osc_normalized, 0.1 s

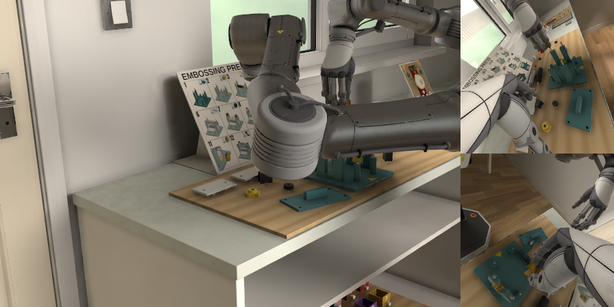R 575 -3 962, 4 -20 -98, -26 94 -21, 14, tips 16 36 134, 24 66 135, 6 66 136, -11 60 132. L 563 283 960, 0 0 -100, -50 87 0, 104, tips 9 10 133, 25 -112 135, 6 -113 135, -11 -113 131. Base. Camera -283 1229 1281, 69 -67 -29, -70 -71 -3

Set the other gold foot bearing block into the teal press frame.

[-0.029, 0.137, -0.022, -0.037, -0.008, -0.093, 1.00, 0.000, 0.000, 0.000, 0.000, 0.000, 0.000, 0.000, 0.000, 0.000, 0.000, 0.000, 0.000, 0.000, 0.000, 0.000, 0.000, 0.000, 0.000, -1.00, 0.000, 0.000, 0.000, 0.000, 0.000, 0.000, 0.000, 0.000, 0.000, 0.000, 0.000, 0.000, 0.000, 0.000, 0.000]
